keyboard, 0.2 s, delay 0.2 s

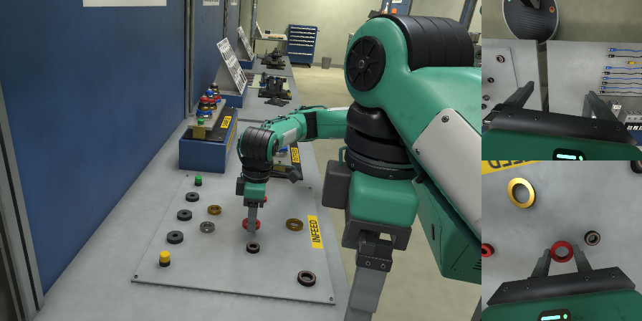R 61 501 770, 0 100 -1, -8 -1 -100, 44. L 132 244 291, 0 100 1, -24 1 -97, 110. Camera 537, 3 40 92, 100 -7 0

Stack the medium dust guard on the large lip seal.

R> d9 r22 w41 x10
